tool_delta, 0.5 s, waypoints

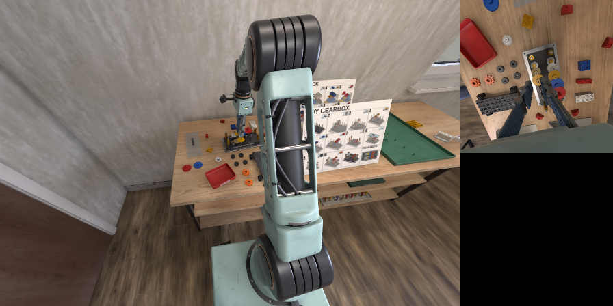R 51 489 591, -1 100 -1, -26 0 97, 22. Base. Head -8 48. Camera 605, 0 74 67, 100 0 0

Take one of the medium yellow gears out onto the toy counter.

R491503540499500500500 E501499
